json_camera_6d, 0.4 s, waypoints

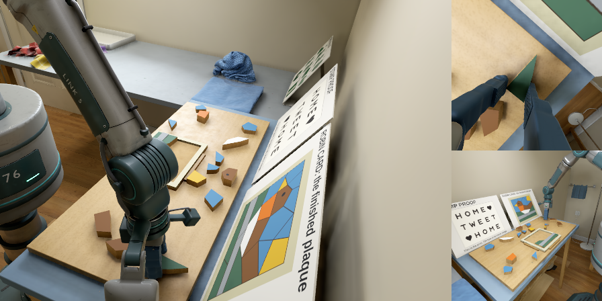R -138 229 554, -8 81 58, 3 58 -81, 36. Camera 554, 9 -81 -58
{"arm": {"position": [-0.138, 0.229, 0.554], "rotation": [0.996, 0.054, 0.070, 0.026, 0.584, -0.812], "gripper": 0.036}}

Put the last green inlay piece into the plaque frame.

{"arm": {"position": [-0.135, 0.197, 0.535], "rotation": [0.996, 0.048, 0.077, 0.035, 0.584, -0.811], "gripper": 0.033}}
